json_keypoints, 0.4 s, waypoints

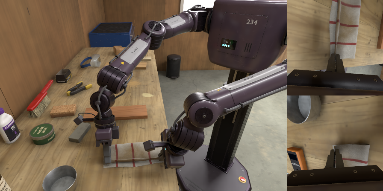R 725 -140 27, 23 27 -93, -62 -70 -36, 2. L 589 -10 27, -13 -46 -88, -59 -68 44, 2. Camera 934 250 539, -60 -60 -52, -70 71 -1
{"right": {"points": [697.3, -172.0, 138.8, 732.3, -132.1, 30.6, 718.5, -147.9, 22.7]}, "left": {"points": [603.7, 45.0, 132.5, 582.0, -17.6, 31.8, 595.2, -2.6, 22.1]}}

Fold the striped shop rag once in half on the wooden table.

{"right": {"points": [695.3, -173.7, 138.9, 729.7, -134.6, 30.3, 717.4, -148.7, 23.2]}, "left": {"points": [602.7, 44.2, 132.8, 581.5, -17.7, 31.6, 593.4, -4.1, 22.9]}}
